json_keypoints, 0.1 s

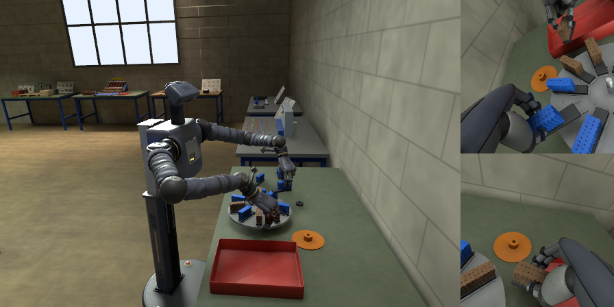R 554 -155 963, 6 36 -93, 99 -16 0, 17, tips 15 30 124, 24 62 125, 7 62 125, -10 43 56, -22 42 51. L 570 146 979, 1 0 -100, -58 81 0, 17, tips 14 -31 124, 23 -63 125, 5 -63 125, -10 -42 56, -22 -42 51. Base. Camera 761 -1270 1645, -31 89 -33, 95 32 -3
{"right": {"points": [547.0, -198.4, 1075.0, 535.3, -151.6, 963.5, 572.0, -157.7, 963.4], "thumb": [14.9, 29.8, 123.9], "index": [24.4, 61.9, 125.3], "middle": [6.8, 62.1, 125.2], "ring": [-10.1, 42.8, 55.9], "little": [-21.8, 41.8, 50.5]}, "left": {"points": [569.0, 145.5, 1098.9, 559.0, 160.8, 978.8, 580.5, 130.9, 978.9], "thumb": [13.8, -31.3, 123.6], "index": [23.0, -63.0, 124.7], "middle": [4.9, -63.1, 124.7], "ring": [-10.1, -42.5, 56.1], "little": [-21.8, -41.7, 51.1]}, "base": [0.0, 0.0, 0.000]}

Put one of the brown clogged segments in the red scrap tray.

{"right": {"points": [552.9, -245.2, 1064.6, 541.4, -201.0, 953.1, 563.1, -200.9, 953.0], "thumb": [18.9, 56.9, 113.8], "index": [21.7, 47.5, 119.9], "middle": [5.6, 47.8, 118.8], "ring": [-10.2, 43.0, 55.8], "little": [-21.4, 41.8, 50.4]}, "left": {"points": [563.8, 117.2, 1088.3, 558.6, 126.7, 968.3, 570.4, 108.2, 968.3], "thumb": [16.9, -65.3, 107.6], "index": [20.3, -44.4, 116.8], "middle": [4.8, -45.2, 116.6], "ring": [-10.6, -42.0, 56.5], "little": [-21.2, -41.2, 51.4]}}
